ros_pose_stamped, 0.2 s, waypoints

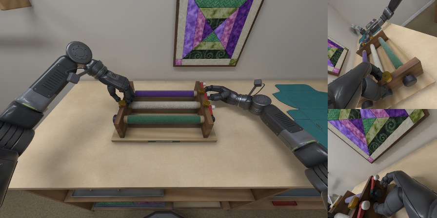R 651 -220 73, 0 99 -14, 100 -1 -9, 53, tips 15 13 124, 23 82 125, 6 81 125, -10 40 66, -22 39 60. L 554 170 106, 0 -1 -100, -1 100 -1, 11, tips 15 -37 123, 22 -63 127, 4 -63 126, -10 -43 56, -22 -42 50. Base. Head 0 36. Camera 155 -3 461, 71 0 -71, 0 -100 0
right_pose: {position: {x: 0.6513, y: -0.2204, z: 0.0727}, orientation: {x: -0.556, y: -0.509, z: -0.442, w: 0.486}}
right_gripper: {position: 0.0535}
right_thumb: {thumb_x: 0.0154, thumb_y: 0.0128, thumb_z: 0.1240}
right_index: {index_x: 0.0233, index_y: 0.0816, index_z: 0.1250}
right_middle: {middle_x: 0.0064, middle_y: 0.0811, middle_z: 0.1252}
right_ring: {ring_x: -0.0097, ring_y: 0.0405, ring_z: 0.0656}
right_little: {little_x: -0.0216, little_y: 0.0389, little_z: 0.0596}
left_pose: {position: {x: 0.5538, y: 0.1696, z: 0.1059}, orientation: {x: -0.006, y: 1.000, z: -0.003, w: 0.000}}
left_gripper: {position: 0.0112}
left_thumb: {thumb_x: 0.0154, thumb_y: -0.0366, thumb_z: 0.1229}
left_index: {index_x: 0.0222, index_y: -0.0626, index_z: 0.1265}
left_middle: {middle_x: 0.0039, middle_y: -0.0630, middle_z: 0.1256}
left_ring: {ring_x: -0.0100, ring_y: -0.0429, ring_z: 0.0557}
left_little: {little_x: -0.0220, little_y: -0.0421, little_z: 0.0504}
base: {forward: 0.0000, left: 0.0000, turn_left: 0.000}
head: {pan: -0.001, tilt: 0.634}

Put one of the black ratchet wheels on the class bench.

right_pose: {position: {x: 0.6512, y: -0.2193, z: 0.0732}, orientation: {x: -0.556, y: -0.510, z: -0.442, w: 0.485}}
right_gripper: {position: 0.0536}
right_thumb: {thumb_x: 0.0155, thumb_y: 0.0127, thumb_z: 0.1240}
right_index: {index_x: 0.0233, index_y: 0.0817, index_z: 0.1250}
right_ring: {ring_x: -0.0097, ring_y: 0.0405, ring_z: 0.0652}
right_little: {little_x: -0.0212, little_y: 0.0390, little_z: 0.0592}
left_pose: {position: {x: 0.5529, y: 0.1736, z: 0.1050}, orientation: {x: -0.009, y: 1.000, z: 0.001, w: -0.002}}
left_gripper: {position: 0.0003}
left_thumb: {thumb_x: 0.0226, thumb_y: -0.0754, thumb_z: 0.0990}
left_index: {index_x: 0.0193, index_y: -0.0326, index_z: 0.1125}
left_middle: {middle_x: 0.0048, middle_y: -0.0375, middle_z: 0.1121}
left_ring: {ring_x: -0.0101, ring_y: -0.0432, ring_z: 0.0556}
left_little: {little_x: -0.0216, little_y: -0.0421, little_z: 0.0503}
base: {forward: 0.0002, left: 0.0002, turn_left: 0.001}
